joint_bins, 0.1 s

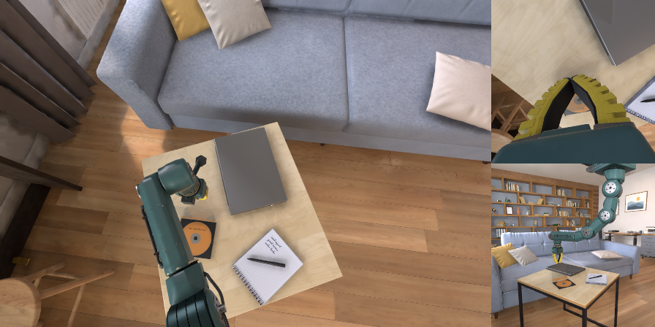R joints -32 10 27 53 -1 -89 32, 409 182 735, 3 -1 -100, 1 -100 1, 0. Torso joints 303. Base. Camera 256 6 1474, 36 4 -93, 11 -99 0

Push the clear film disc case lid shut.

127 130 128 127 129 127 130 1 128 128 128 128
